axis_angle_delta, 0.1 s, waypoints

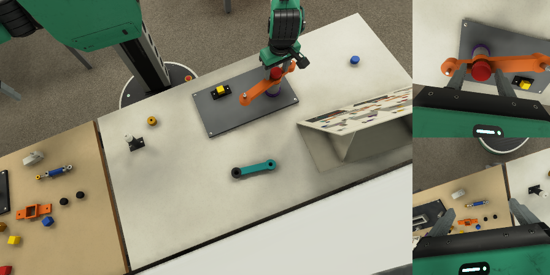R 399 -290 320, 0 0 -100, 0 100 0, 110. L 445 547 137, 1 0 -100, 17 -99 0, 56. Camera 899 310 891, -36 -5 -93, 23 96 -14

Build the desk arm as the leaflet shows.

right position: 0.0 -0.1 0.0; rotation: 0.52 -0.85 0.08 0.1
left position: -0.1 -0.1 0.0; rotation: 0.00 0.00 1.00 21.3
